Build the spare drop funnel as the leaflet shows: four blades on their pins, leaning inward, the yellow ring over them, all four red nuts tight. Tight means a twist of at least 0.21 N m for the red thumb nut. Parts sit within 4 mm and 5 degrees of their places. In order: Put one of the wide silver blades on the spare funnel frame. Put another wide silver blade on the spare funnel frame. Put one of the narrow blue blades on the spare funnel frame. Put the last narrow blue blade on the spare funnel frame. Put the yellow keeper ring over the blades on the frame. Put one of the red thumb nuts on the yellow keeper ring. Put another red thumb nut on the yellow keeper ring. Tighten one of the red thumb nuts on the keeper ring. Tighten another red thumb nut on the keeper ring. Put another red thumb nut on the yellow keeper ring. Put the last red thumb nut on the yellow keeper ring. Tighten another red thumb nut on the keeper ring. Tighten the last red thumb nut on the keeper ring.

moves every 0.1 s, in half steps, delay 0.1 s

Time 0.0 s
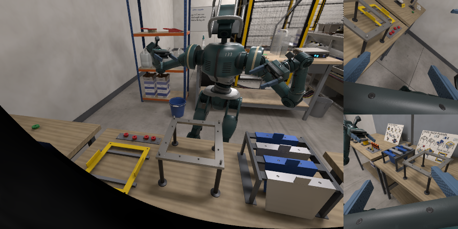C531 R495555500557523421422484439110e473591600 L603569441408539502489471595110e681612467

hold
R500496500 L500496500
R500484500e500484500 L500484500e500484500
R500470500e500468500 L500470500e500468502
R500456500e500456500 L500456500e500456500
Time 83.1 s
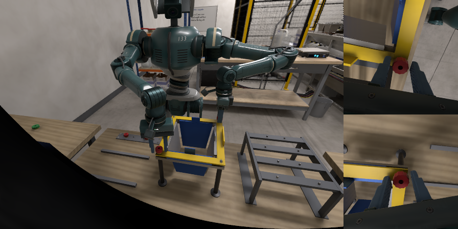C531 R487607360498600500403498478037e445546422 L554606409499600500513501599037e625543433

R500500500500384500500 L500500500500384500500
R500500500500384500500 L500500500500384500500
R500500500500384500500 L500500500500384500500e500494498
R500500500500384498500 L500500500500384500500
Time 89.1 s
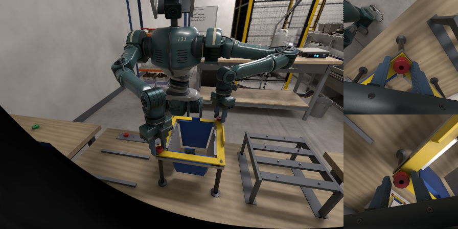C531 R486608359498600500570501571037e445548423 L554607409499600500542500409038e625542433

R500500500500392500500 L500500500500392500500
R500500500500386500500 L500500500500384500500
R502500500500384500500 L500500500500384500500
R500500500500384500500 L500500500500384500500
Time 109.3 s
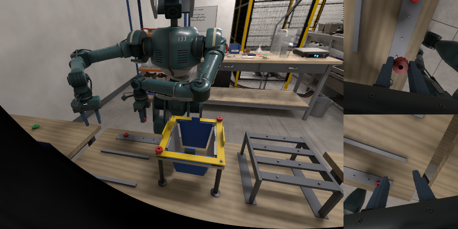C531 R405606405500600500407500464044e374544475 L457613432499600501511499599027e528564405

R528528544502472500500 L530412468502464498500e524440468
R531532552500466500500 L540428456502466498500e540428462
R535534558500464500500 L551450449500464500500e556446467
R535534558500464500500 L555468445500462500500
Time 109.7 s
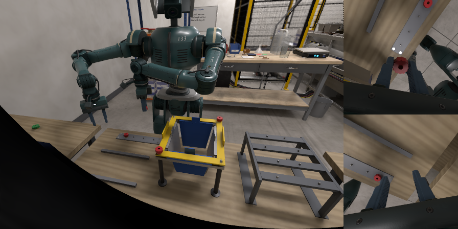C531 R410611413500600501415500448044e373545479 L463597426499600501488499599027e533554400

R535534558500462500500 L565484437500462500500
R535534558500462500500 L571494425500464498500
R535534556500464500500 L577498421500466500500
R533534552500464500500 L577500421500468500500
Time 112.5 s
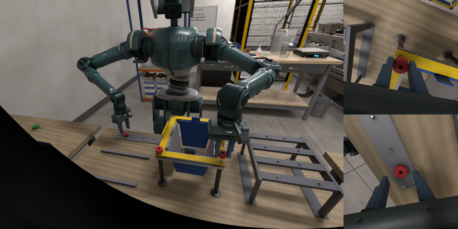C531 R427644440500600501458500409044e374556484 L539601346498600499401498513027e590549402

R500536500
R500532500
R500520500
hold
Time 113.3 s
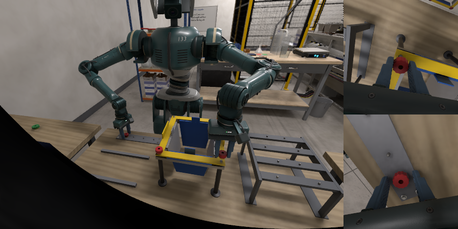C531 R427652440500600500459500409035e376560482 L539601346498600500401498514027e590549402

R500500500500500500465
hold
hold
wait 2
R500482500
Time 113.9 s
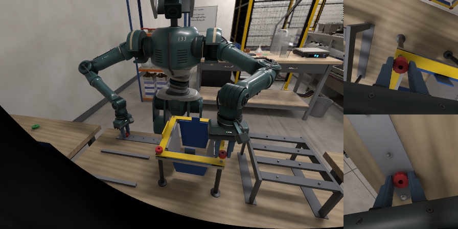C531 R427652440500600500459500409027e376560482 L539601346498600500401498514027e590549402

R500462500500496500500
R500440500500484500500e488468508
R500426500500474500500e486460510
R500412500500466500500e486456514
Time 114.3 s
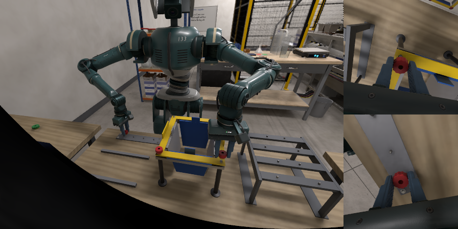C531 R427643440500600500466500406027e373554484 L539601346498600500401498514027e590549402

R500404500500462500500
R500402500502460500500
R502402500502462500500
R504404498500462500500
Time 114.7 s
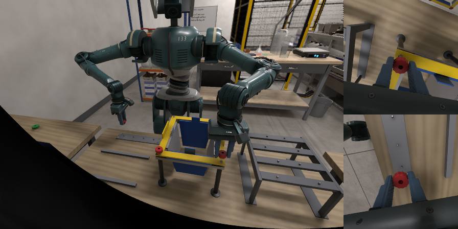C531 R426626440499600500489500401027e371547487 L539601346498600500401498514027e590549402

R510408496500460500500
R522416494502460500500
R532426492502460500500
R544442488500462500500e509484450
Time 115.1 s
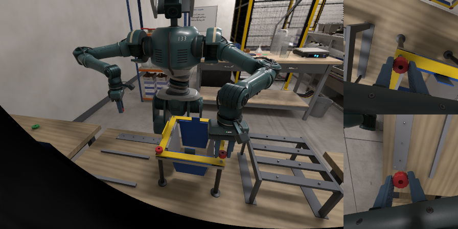C531 R428606439499600500517500401027e370541487 L539601346498600500401498514027e590549402

R550454487500462500500e515486438
R560466485500462500500e523490424
R568476485500460500500e527492418
R578488483500460500500
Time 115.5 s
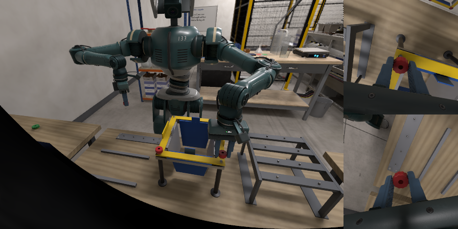C531 R438596437499600500544500410027e373538475 L539601346498600499401498514027e590549402

R588494481500462498500
R594498477500462498500
R596500477500462500500
R598500477500462500500
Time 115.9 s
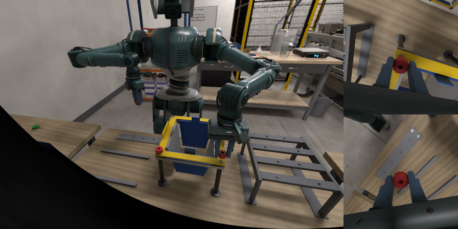C531 R456594433499600500567501426027e384539454 L539601346498600499401498514027e590549402

R598500479500462498500
R596500479500460498500
R596500479500460498500
R592500479500462500500
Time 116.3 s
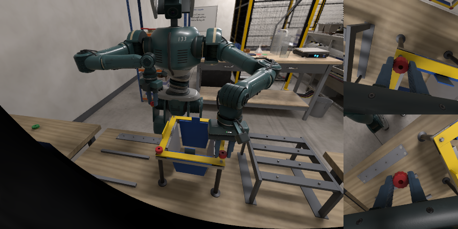C531 R477594428499600500585501448027e401540436 L539601346498600499401498514027e590549402

R584502481498462500500
R572510483498464498500
R560522485500466498500
R540538490500470500500
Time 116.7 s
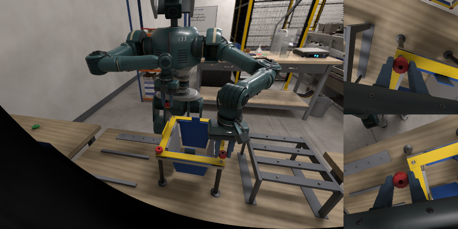C531 R494595424498600499596501473027e419541427 L539601346498600500401498514027e590549402

R524544494500476500500
R510530498
R502512500500496498500
hold
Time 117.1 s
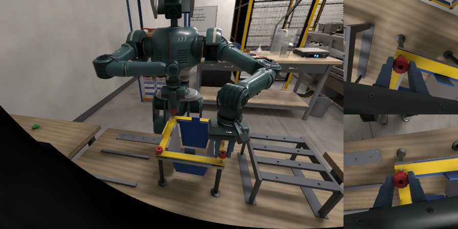C531 R501603423499600500599501490027e425544425 L539601346498600500401498514027e590549402

hold
R500508500 L500510500
R500518500 L498520500
R498520500 L498520500
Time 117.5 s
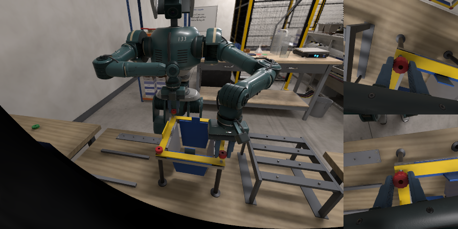C531 R501603423499600500600501490027e425545426 L539601346498600499401498513027e590549402

R498514500498500500500 L500514500
R500512500 L500512500
R500512500 L500512500
hold
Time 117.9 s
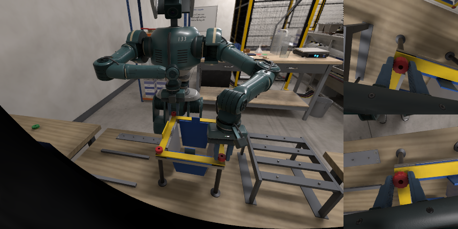C531 R500607423499600499600501491027e425546426 L539605346498600499401498513028e590551402

R498504498
hold
hold
R498504498500546502500 L500504500500536500500
R498504498500590502500 L500504500500572498500
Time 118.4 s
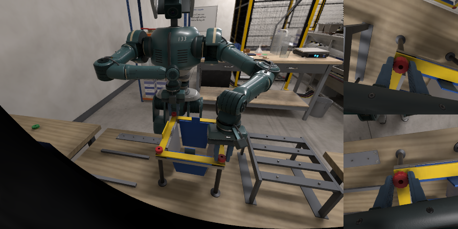C531 R501607423499600499599501488027e425547426 L539605346498600499401498515027e590551402

R498504498500610500500 L500504500500590498500
R498504498500612500500 L500504500500592500500
R498504498500614502500 L500504500500594500500
R498504498500612502500 L500504500500592498500
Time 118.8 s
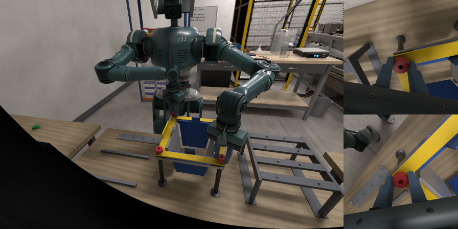C531 R501607423499600499562500422027e425550426 L539605346498600499429499571027e590550402

R498504498500612500500 L500504500500592500500
R496504498500614500500 L500504500500594500500
R496504498500614500500 L500504500500594500500
R496506498502612500500 L500504500500592500500
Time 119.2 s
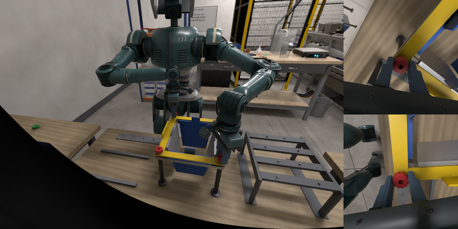C531 R501607423499600499487499401027e425554427 L539605346498600500488500599027e590549402

R496506500502612500500 L500504500498592500500
R496506500500614500500 L500504500498592500500
R496506500500614502500e502534512 L500504500500592500500
R496506500502612500500 L500504500500592500500
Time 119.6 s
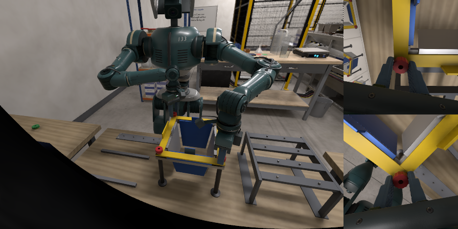C531 R501607423499600499420499441027e425558429 L539606346497600500551501586027e590548402

R496506500500612500500e498508504 L500504500498594500500
R496506500500614502500 L500504500498594500500
R496506500502614500500e500498500 L500504500500592500500
R496506500502612500500e498498500 L500504500500592500500
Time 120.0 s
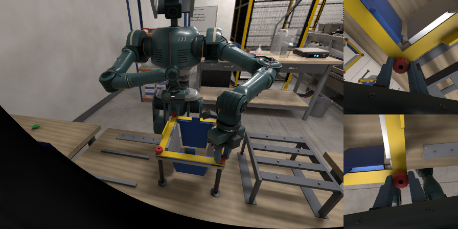C531 R501607423500600499401500517027e425562430 L539606346498600500593502536027e590547402

R496506500500612502500 L500502500500592500500
R496506500500614502500 L500502500500592500500
R496506500500612500500 L500502500500592500500
R496506500500606500500 L500502500500588500500
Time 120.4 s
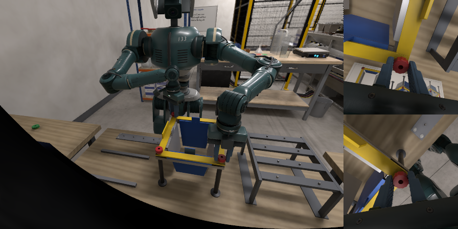C531 R501607423500600499444501583027e426564431 L539606346498600500596502472027e590547401

R496506500502568502500 L500502500500556500500
R496506500502528502500 L500502500500522500500
hold
hold
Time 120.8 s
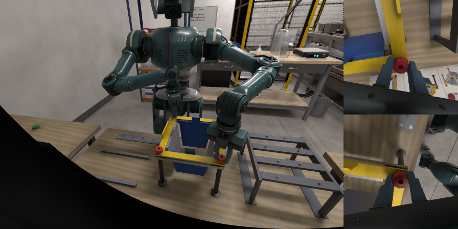C531 R501607423500600499480501598027e427567432 L539606346498600500581502442027e590546401

R500500500500500500500
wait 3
R500500500500500500510 L500502500500500500510
hold
hold
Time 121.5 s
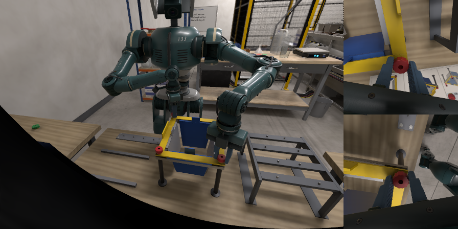C531 R501607423500600499480501598033e427567432 L539606346498600500581502442028e590546401

hold
R500500500500496500500 L500500500500496500500
R498502500500462500500 L500500500500462500500
R496504498502420500500 L500500500500418500500
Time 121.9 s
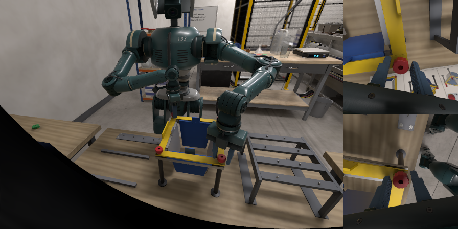C531 R501607423500600499480501598037e427567432 L539606346498600500582502443037e590546401

R498504498500392500500 L500500500500392500500
R500502500500386500500 L500500500500386500500
R500500500500384500500 L500500500500384500500
R500498500500384500500 L500500500500384500500
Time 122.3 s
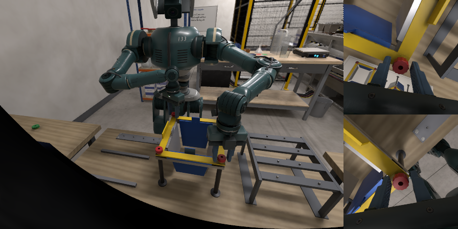C531 R500608423499600499422500563037e425562430 L539606346498600500600502507037e590547402

R500500500500384500500 L498500500500384500500
R500500500500384500500 L498500500500384500500
R500500500500384500500 L500500500500384500500
R502498500502384500500 L500500500500384500500
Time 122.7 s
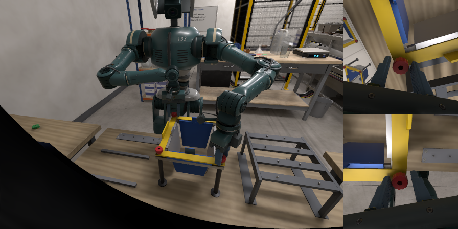C531 R500608423499600499401499484037e425556428 L539606346498600500561501579037e590549402

R502500500502384500500 L500500500500384500500
R500500500500384498500 L500500500500384500500
R500500500500384498500 L500502500500384500500
R500498500500386500500 L498500500500384500500
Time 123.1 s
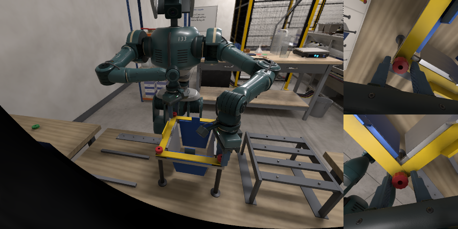C531 R500608423499600500446499416037e425551427 L539606346498600500482500598037e590550402

R500500500500384500500 L500500500500384500500
R500500500500384500500 L500500500500384500500
R500500500500384500500 L500500500500384500500e502500502
R502498500500384500500 L500500500500384500500
